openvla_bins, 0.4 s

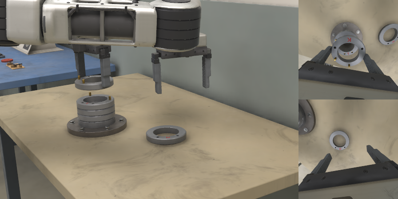R 80 -34 1138, 5 96 28, 96 -12 26, 110. L -144 -54 1226, 4 96 28, 65 18 -73, 99. Base. Camera 420, -4 -96 -28

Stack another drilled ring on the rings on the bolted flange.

128 128 128 128 128 128 255 128 125 135 128 131 129 207 128 128 128
